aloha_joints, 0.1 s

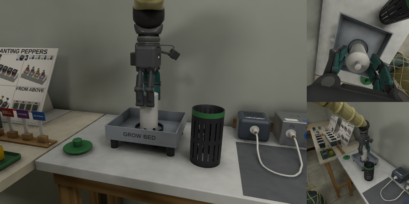R joints 124 -2 34 79 -33 -55 106, 835 75 935, 0 0 -100, -90 -44 0, 66. Torso joints 605. Camera 353 -342 1099, 74 62 -27, 64 -77 0
[2.163, -0.028, 0.589, 1.375, -0.578, -0.954, 1.856, 0.59, 0.605]

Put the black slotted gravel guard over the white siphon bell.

[2.178, -0.024, 0.591, 1.378, -0.572, -0.964, 1.852, 0.59, 0.605]
